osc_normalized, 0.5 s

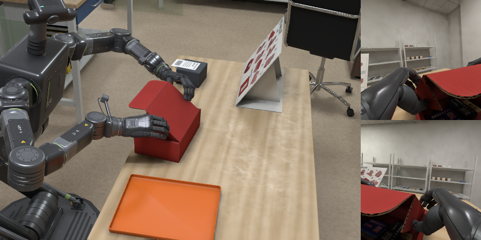R 523 -117 116, 53 57 -63, 82 -15 55, 44, tips 15 17 125, 21 76 125, 4 77 125, -12 76 122, -28 78 109. L 566 103 116, 28 -72 -63, -82 17 -55, 40, tips 14 -21 124, 21 -75 125, 5 -78 125, -13 -73 121, -27 -75 109. Base. Camera 757 -1479 1017, -10 84 -53, 99 14 4

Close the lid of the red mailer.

[-0.076, 0.032, -0.005, 0.007, -0.013, 0.000, 0.18, 0.001, 0.009, 0.000, 0.003, -0.008, 0.001, 0.000, 0.000, 0.000, 0.000, 0.000, 0.000, 0.000, 0.000, 0.000, -0.086, 0.028, -0.006, -0.001, -0.011, 0.008, 0.41, -0.005, 0.027, 0.012, 0.003, -0.006, 0.005, -0.005, 0.009, 0.005, 0.000, 0.017, 0.000, 0.000, 0.017, 0.000, 0.000, 0.000, 0.000]
